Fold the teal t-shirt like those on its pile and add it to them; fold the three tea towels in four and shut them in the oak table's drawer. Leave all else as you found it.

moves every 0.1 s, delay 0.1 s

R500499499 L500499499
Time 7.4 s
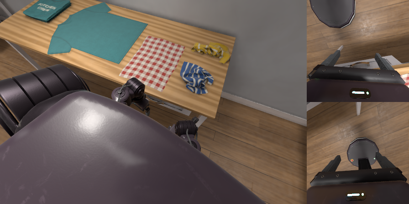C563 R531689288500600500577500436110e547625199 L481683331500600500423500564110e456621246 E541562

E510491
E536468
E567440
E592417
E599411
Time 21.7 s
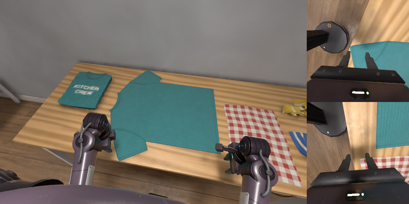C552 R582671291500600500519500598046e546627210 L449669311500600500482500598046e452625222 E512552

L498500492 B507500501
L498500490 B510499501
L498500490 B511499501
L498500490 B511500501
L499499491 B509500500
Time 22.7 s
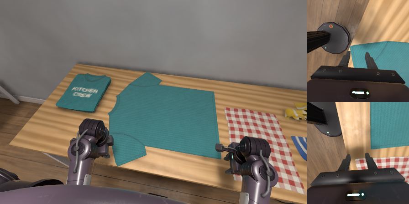C552 R582671291500600500519500598046e546627210 L448668305500600500482500598046e453623216 E512552

hold
hold
hold
hold
R500503503 L501503498500502500500
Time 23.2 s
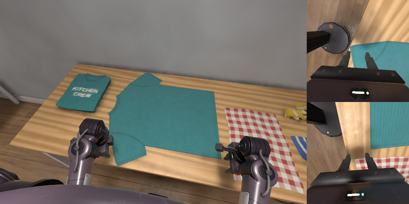C552 R582671291500600500519500598046e546627210 L448669305500600500482500598046e453623215 E512552

R501507508500500500496 L503509498500504500496
R503514517 L506517499500508500500
R504521524500499500493 L509523498500511500493
R504523527 L510526497500512500500
R503522527501499500500 L510526497500512500500
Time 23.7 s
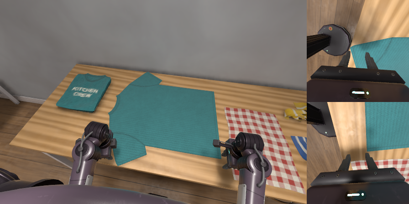C552 R584679300499600499518501598046e553628218 L451677305499600500496500600042e449623215 E512552

R504522526 L510526497501512499500
R503521525501499499497 L509525497501511499497
R503515518 L507518497500508500500
R502509511 L504510498500505500500
R500504505 L502504499500503499500
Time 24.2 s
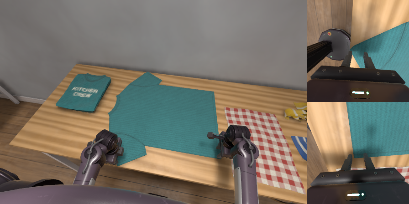C552 R585689312500600500517500599036e559629226 L455689303500600500514500599036e443623215 E512552

L500501499
hold
hold
hold
R499499498 L500500499
